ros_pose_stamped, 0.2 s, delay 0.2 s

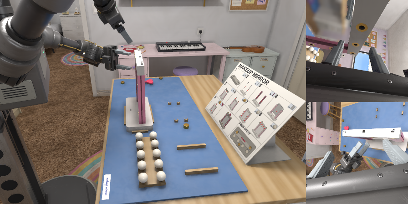R 440 -111 1247, 53 45 -72, 7 -87 -50, 110. L 469 -41 1098, 63 -78 -1, 1 0 100, 56. Base. Camera 226 -925 1386, 34 81 -48, 92 -38 0
right_pose: {position: {x: 0.4399, y: -0.1106, z: 1.2466}, orientation: {x: -0.926, y: 0.040, z: -0.274, w: 0.255}}
right_gripper: {position: 0.1100}
left_pose: {position: {x: 0.4691, y: -0.0413, z: 1.0982}, orientation: {x: 0.669, y: 0.240, z: 0.234, w: 0.663}}
left_gripper: {position: 0.0563}
base: {forward: 0.0000, left: 0.0000, turn_left: 0.000}

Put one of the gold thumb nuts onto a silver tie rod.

right_pose: {position: {x: 0.4398, y: -0.1107, z: 1.2466}, orientation: {x: -0.926, y: 0.040, z: -0.275, w: 0.255}}
left_pose: {position: {x: 0.4708, y: -0.0006, z: 1.0982}, orientation: {x: 0.669, y: 0.240, z: 0.235, w: 0.663}}
base: {forward: 0.0001, left: 0.0000, turn_left: 0.000}
